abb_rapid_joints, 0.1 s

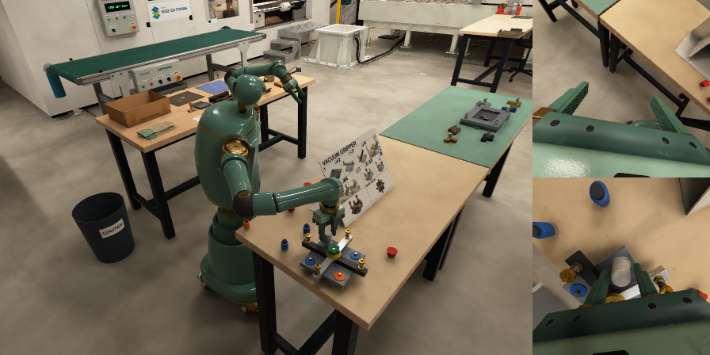R joints 87 79 -70 96 -132 118 -148, 462 -489 86, 1 0 -100, 82 58 1, 44. L joints 71 123 -36 129 -85 74 -13, 369 435 277, 61 -10 -79, -17 -99 0, 110. Torso joints 257. Base. Camera 346 -1427 953, -9 83 -55, 100 8 -5
T_ROB_R: MoveAbsJ [87.1,78.8,-70.3,95.9,-131.8,117.8,-148.4], vmax, fine, tool0;
T_ROB_R: g_MoveTo 43.9;
T_ROB_L: MoveAbsJ [71.4,122.8,-35.9,128.9,-85.0,74.3,-13.4], vmax, fine, tool0;
T_ROB_L: g_MoveTo 110.0;
Set_torso [257.5];
Set_base [0.0,0.0,0.0];

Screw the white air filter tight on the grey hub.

T_ROB_R: MoveAbsJ [87.2,78.8,-70.3,95.9,-131.9,117.9,-148.5], vmax, fine, tool0;
T_ROB_R: g_MoveTo 3.9;
Set_base [0.2,0.0,0.0];
